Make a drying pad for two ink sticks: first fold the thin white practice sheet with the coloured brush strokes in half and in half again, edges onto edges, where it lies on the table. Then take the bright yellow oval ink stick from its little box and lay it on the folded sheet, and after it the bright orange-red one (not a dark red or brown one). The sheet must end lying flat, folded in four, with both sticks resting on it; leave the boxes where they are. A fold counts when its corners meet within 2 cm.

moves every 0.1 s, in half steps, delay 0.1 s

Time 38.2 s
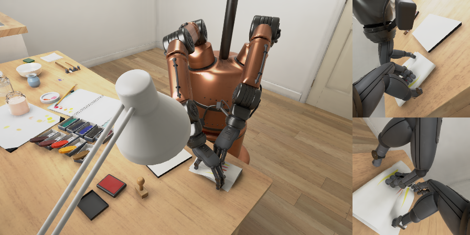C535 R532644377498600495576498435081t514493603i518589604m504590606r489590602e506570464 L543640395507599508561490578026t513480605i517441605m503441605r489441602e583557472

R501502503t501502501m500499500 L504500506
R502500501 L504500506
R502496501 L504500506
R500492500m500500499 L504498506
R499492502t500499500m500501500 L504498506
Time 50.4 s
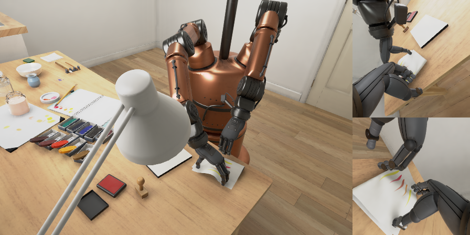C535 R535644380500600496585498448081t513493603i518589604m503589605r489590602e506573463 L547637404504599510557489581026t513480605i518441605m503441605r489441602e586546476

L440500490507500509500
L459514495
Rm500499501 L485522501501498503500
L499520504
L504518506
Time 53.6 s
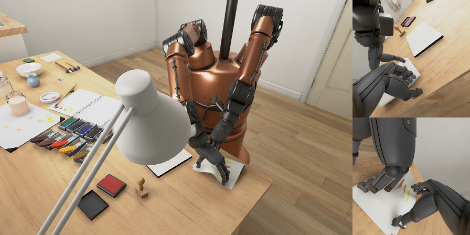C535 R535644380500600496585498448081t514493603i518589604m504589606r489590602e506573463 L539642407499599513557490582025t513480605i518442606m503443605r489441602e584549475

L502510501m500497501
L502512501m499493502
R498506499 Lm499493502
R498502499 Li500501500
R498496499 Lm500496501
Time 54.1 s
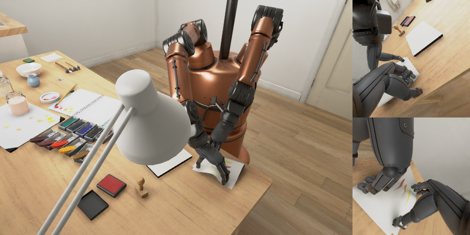C535 R535644380500600496585498448081t511494603i518589604m504590605r489590602e506573463 L539643407499599513557490582025t513480605i518441605m503445604r489441602e585550474

R500488500 Li500501500m500495501
R500478500t503497501m500499500
R500474500t504495501 Lm500494502
R500478500t504495500
R502484501 Lm500494502
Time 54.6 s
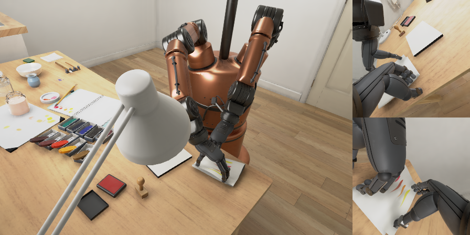C535 R535640380500600496586498448081t511491604i518589604m504590605r489590602e506569464 L539643407499599513557490582025t513480605i518441605m503444604r489441602e585550474

R501490498 Li499501501
Lm500493502
R500500500
Lm500493502
hold
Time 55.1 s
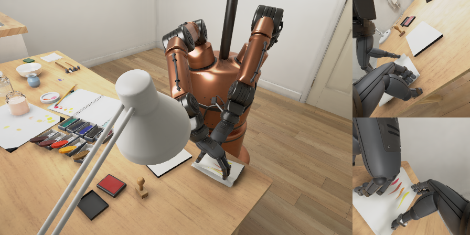C535 R535638380500600496586498448081t513490603i518589604m504590605r489590602e506569464 L539643407498599513557490582025t513480605i517442606m503442605r489441602e585549474

hold
L501508503i500501499
L501498503
L503486499503502499500
L512474492502504501500i500499500
L523470485504506501500m500502500
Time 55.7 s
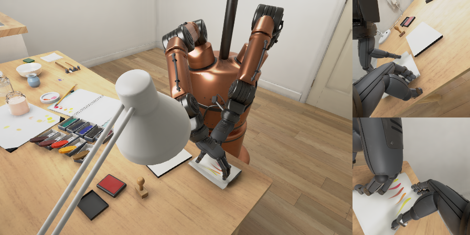C535 R535638380500600496586498448081t513490603i518589604m504590605r489590602e506568464 L541640407499599514558489581028t513480605i517442605m503436607r489441602e586548475

L532484478504510501500m500505499
L537500476503512503500
L525514484m500503499
L508520495
L499518502500502500500
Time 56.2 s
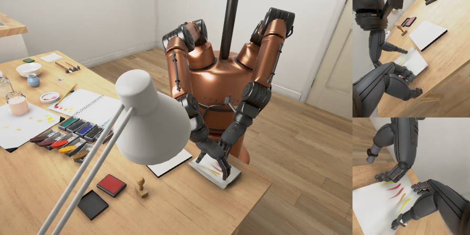C535 R535638380500600496586498448081t513490603i518589604m504590605r489590602e506568464 L547641402498599516564488576026t513480605i517442605m503441605r489441602e593552471

L500514500
L500512500
L500510500
L501510503
L501510503
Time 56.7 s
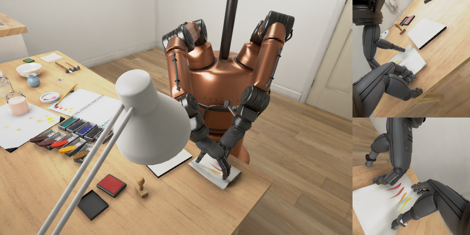C535 R535638380500600496586498448081t513490603i518589604m504590605r489590602e506568464 L547643402498599516564489576025t513480605i517442605m504443604r489441602e593554470

Lm500498501
hold
Lm499497502
Lr500499500
hold
R500506500501500503500 L503510503m500496502
R500512500
R501516498 Lm500496503
R500518500 Lm500495503
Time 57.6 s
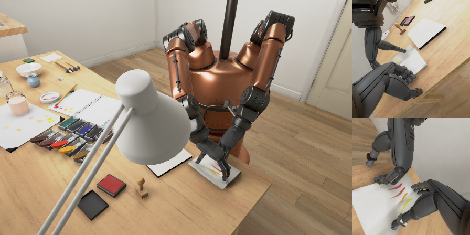C535 R535640380499600497586499448081t513489603i518589604m504590605r489590602e507570464 L547643402498599515564490576025t513480605i517442605m503443604r489441602e593554470

R500518500
R500516500 L503508503
R500512500 L503496503m499494503
R500510500 L501482503
R500508500 L495470490503504499500
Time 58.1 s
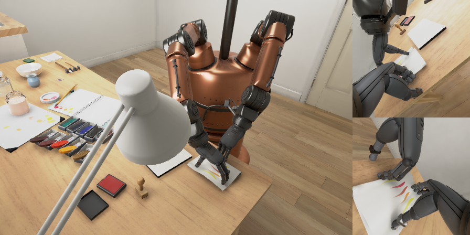C535 R535644380499600497586499448081t513489603i518589604m504590605r489590602e506572463 L547642402498599516564489576027t513480605i517442605m503439607r489441602e593553470

R500508500 L490466475500510500500m500501499
L486480469500514500500m501504498
L488494470500514500500
Rm499500500 L492498482
hold
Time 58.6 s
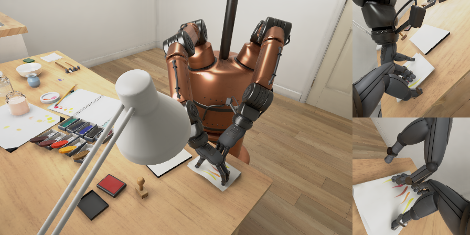C535 R535644380500600496586498448081t513489603i518589604m504590605r489590602e506573463 L545637396500599516571488569026t513480605i517442605m504441606r489441602e592558469

hold
hold
L508502490499502502500
Rt500501500 L515506482
Rm499500501 L516514487500502500500
L510518495500502500500
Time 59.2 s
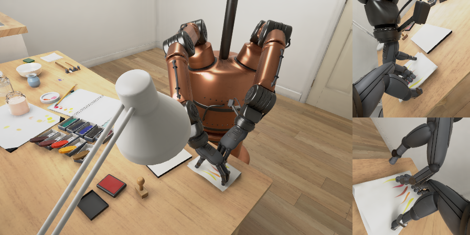C535 R535644380499600496586498448081t513489603i518589604m504590605r489590602e506573463 L547638393500599516572489569026t513480605i517442605m504441605r489441602e593563467

L508516501
L507514505
L506510507
L508508507
Rt500501500 L508508507
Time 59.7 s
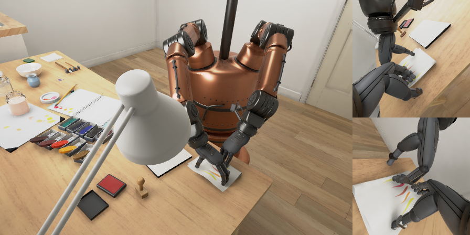C535 R535644380500600496586498448081t513489603i518589604m503590605r489590602e506573463 L549642394500599516573489568026t513480605i517442605m504441605r489441602e595563467

L507506505
Rt500501500 L505506504
L503508503m500503499
Rt500502500 L503512503r500501500
L503514503m499504499
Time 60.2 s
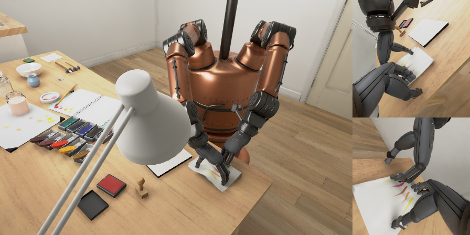C535 R535644380500600496586498448081t513490603i518589604m503590605r489590602e506573463 L550642395499599515573490568027t513480605i517442605m504439605r489440602e596562467

Rt500502500 L503514503
Rt500502500m499499500 L503516503m500504500
Rt500503501 Lm500504500
Rt500503501
Rm499498501
Rt500502500
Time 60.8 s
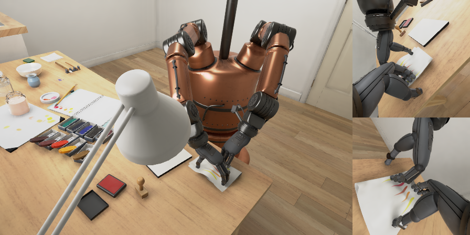C535 R535644380500600496586498448081t513492603i518589604m503590605r489590602e506573463 L549643395499599514573491568026t513480605i517442605m503441605r489442602e596562466

Lr500499501
hold
Lm500504501
Lr500498500
hold
Lr500499500
hold
Lr500501500
Lm500503500
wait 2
Rm500498500 Lm500502500
hold
Lm500502501
hold
Rm499498501
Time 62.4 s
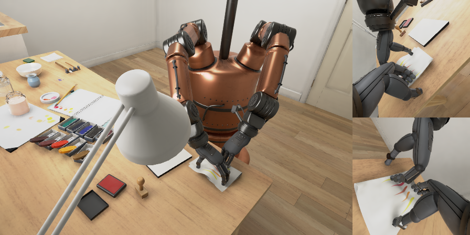C535 R535644380500600496586498448081t513493603i518589604m504590605r489590602e507573463 L549643395499599514573491568026t513480605i517442605m503442605r489441602e596562466

hold
hold
hold
hold
Lm500501501
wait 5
Rm500497501 L506508507
L507502509505500498500
hold
Lm500503499
L503510503m500504499
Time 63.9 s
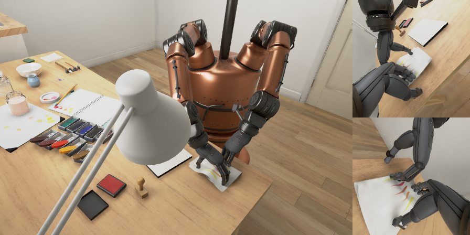C535 R535644380500600496586498448081t513493603i518589604m504589605r489590602e506573463 L550642395499599516572490568027t513480605i517442605m503439607r489441602e596561467

Rm499498501 L503514503m500504498
L503516503m500505499
L502518505
hold
L504514506m500504500r500499500
L504504506
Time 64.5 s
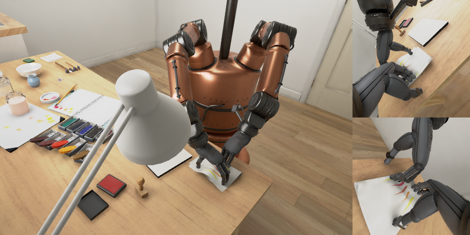C535 R535644380500600496586498448081t513493603i518589604m504590605r489590602e506573463 L550643395499599515572490568026t513480605i517442605m503441605r489442602e596562467

L505492504
L507480492m501505499
L511470476m500501500
Rm499498501 L519480462m500498500
L521496457
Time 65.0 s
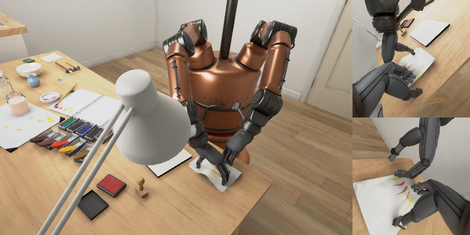C535 R535644380500600496586498448081t513493603i518589604m504589605r489590602e506573463 L552638392500599516572489568025t513480605i517441605m503444605r489441602e596564466

L518508468m500498500
L512512485
Rm498498501 L508514497
L506512502
L505510504
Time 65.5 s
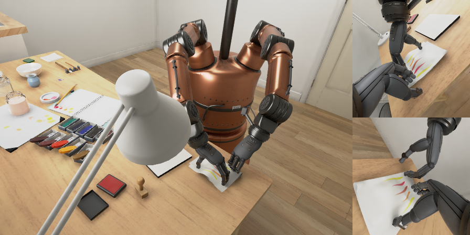C535 R535644380500600496586498448081t513493603i518589604m503590606r489590602e506573463 L556640387500599517572489568026t513480605i517441605m503442605r489441602e597572464

Rm499498500 L505508504
L505506504
L505504504
L505504504
Rm500498501 L503504503
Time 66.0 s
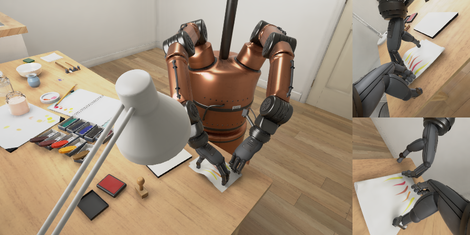C535 R535644380500600496586498448081t513493603i518589604m503590605r489590602e506573463 L557642388500599516572489568027t513480605i517441605m503440605r489441602e598570464

L501506503m500502500
L500506500
L500508500
Rm500497501 L502510501
L501512503
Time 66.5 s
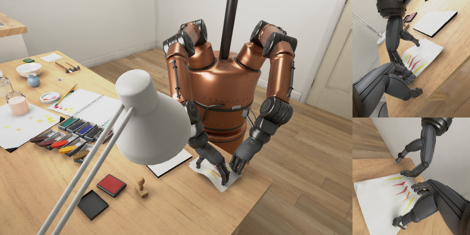C535 R535644380500600496586498448081t513494603i518589604m503590605r489590602e506573463 L557643388500599516572489568025t513480605i517441605m503442605r489441602e598570464

L501514503m500499501
hold
Lm500498502
Lm500497502
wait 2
Rm501497500 Lm499496503
Lr500499501
Lm499495503
Li501499501
Lm500494503
Lr500499500
hold
Li500499500m499493503
Rm500497501
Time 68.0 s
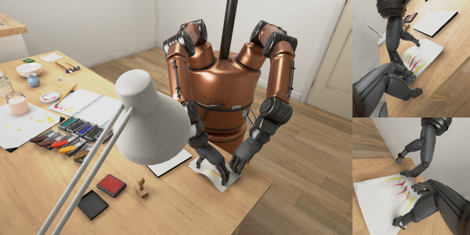C535 R535644380500600496585498448081t513494603i518589604m503590605r489590602e507573463 L557643388499599515572490568025t513480605i517441606m503443605r490441602e598570464

hold
Lm500492503
hold
Rm501497501 Li499499500
Lm499491503
hold
Li500499500
hold
Lm500490504
Lr500501500
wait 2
L501516503m499489503
Lr500499500
Rm501496501 Li500500499
R499498502t501500500 Lm499488504
R499486502
R500470500t500498501m500498501 Li500500501
R501458498t499496501m499502500 Lm499487504
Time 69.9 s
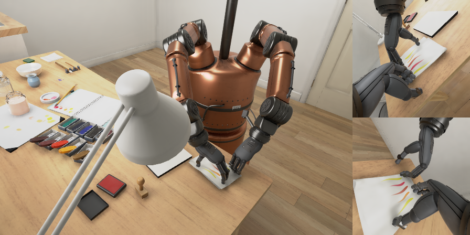C535 R535642380499600496586499448081t514493603i518589604m504586606r489590602e506572463 L557643388499599515572490568025t513480605i517441605m503443605r490441602e598570464

R501454498m499503499 L503504503
R501454498 L503490503
R501456498 L508468501
R500456500m500501500 L514446497498500499500
R509470510500508500500 L539438487492500503500m501506498
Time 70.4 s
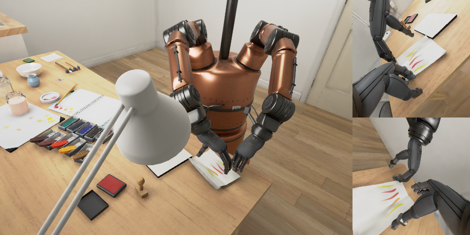C535 R535629380499600497586499448081t513490603i518589604m503589605r489590602e506563465 L559637388500599516572489568032t513480605i517441606m502430609r490441602e600565465

R519490522501516498500 L567446476485502505500m501510497e545460504
R528504532503522497500 L584454470482502508500m501509498e558468505
R531506537503528497500 L587458467480500507500m500505499
R529504537503526499500 L582464469480500507500m500502499
R527502531501522498500 L570468473483500506500
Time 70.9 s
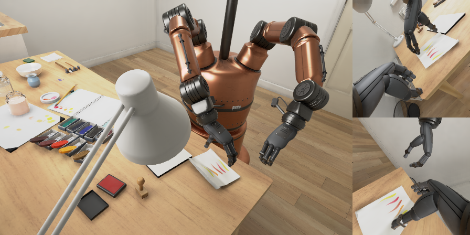C535 R541628387500600499574499433081t513490603i518589604m503590605r489590602e505551469 L578625380495600501573503568026t513480605i517441606m503441606r490441602e612557466

R516504521501514498500 L555476480488500504500
L537482486492500503500
R499500502500502500500 L521490491495500502500
L508496497
hold
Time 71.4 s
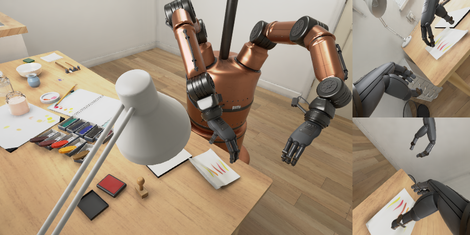C535 R544629391501600499568498427081t513490603i518589604m503590605r489590602e507545472 L589620376491599492573512567026t513480605i517441606m503441605r490441602e622557467

hold
R503508497500506500500
R507518494500514500500
R511528493500520500500
R509534493498522499500
R506536496498514499500
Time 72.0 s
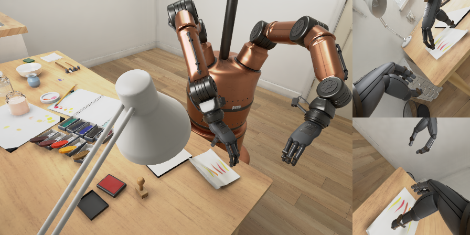C535 R546633389501600498559498419081t513490603i518589604m503590605r489590602e511547470 L589620376491599492573512567026t513480605i517441606m503441605r490441602e621557467

R503532499500506500500
R500518500
hold
R500500500
hold
